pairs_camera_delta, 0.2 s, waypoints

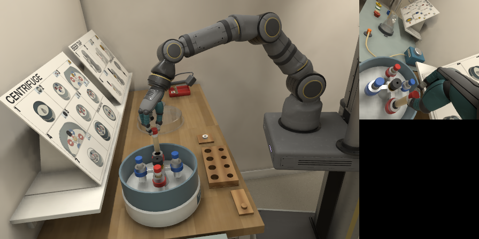R -72 27 712, 7 88 47, -66 39 -64, 7, tips 14 25 105, 13 51 106, 6 38 52. Base. Camera 563, -9 -88 -47

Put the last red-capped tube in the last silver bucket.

position x=+1 y=+5 z=+4 rotation rx=-0.9 ry=-0.4 rz=+0.9 grip=-7 thumb thumb_x=+1 thumb_y=+11 thumb_z=-3 index index_x=+2 index_y=-11 index_z=-3 middle middle_x=+0 middle_y=+0 middle_z=+0 | base forward=+0 left=+0 turn_left=+0.0
